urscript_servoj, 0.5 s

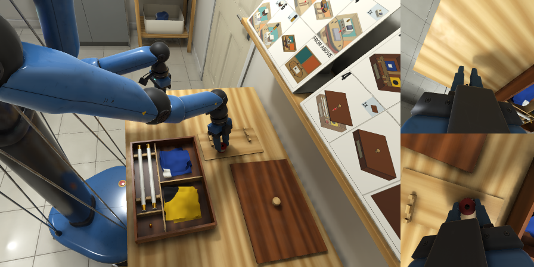R joints -34 39 32 -24 -73 99, 577 16 836, 21 -33 -92, -85 -53 0, 36. L joints 10 -16 120 0 -104 19, 328 260 896, 0 0 -100, 48 -88 0, 18. Torso joints 776. Base. Camera 295 -492 1619, 20 58 -79, 98 -16 13
servoj([-0.5946, 0.6787, 0.5587, -0.4200, -1.2778, 1.7357]) # right
rq_move(156) # right
servoj([0.1769, -0.2810, 2.0887, -0.0012, -1.8094, 0.3240]) # left
rq_move(206) # left
set_torso([0.776])
set_base([0.000, 0.000, 0.0000])

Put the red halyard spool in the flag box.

servoj([-0.5860, 0.5069, 1.0305, -0.3986, -1.5570, 1.6305]) # right
rq_move(252) # right
servoj([0.1760, -0.2816, 2.0898, -0.0014, -1.8098, 0.3248]) # left
set_base([0.000, 0.000, 0.0002])
